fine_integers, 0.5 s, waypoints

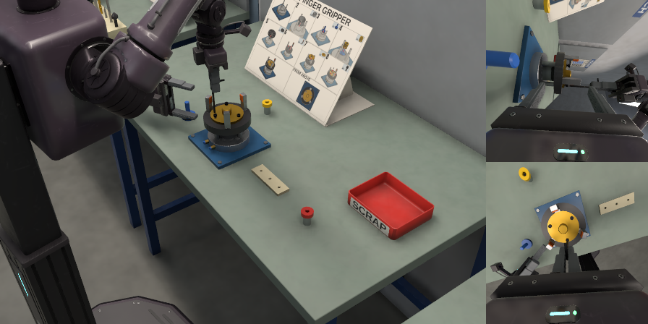R 437 -26 197, 0 0 -100, -40 -92 0, 4. L 428 78 106, 35 -94 0, 0 0 100, 85. Base. Camera -332 -1035 963, 50 60 -63, 74 -67 -4
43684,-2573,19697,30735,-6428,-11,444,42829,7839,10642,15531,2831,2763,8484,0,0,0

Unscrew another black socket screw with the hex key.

44473,-3279,21030,26662,-16658,-35,0,42811,7797,10642,15536,2833,2764,8484,-1,13,0
